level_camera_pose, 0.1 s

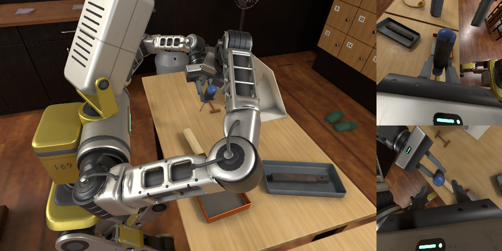R 83 418 652, -14 85 50, 93 29 -23, 59. L 72 498 703, 22 57 -79, -96 0 -27, 30. Base. Camera 732, 0 67 74, 100 -1 0
R521605413486585550593529477059 L518624426522557421404500473030 B500500500

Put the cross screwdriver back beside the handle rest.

R522601405486586550595525483099 L518624426522557421404500473000
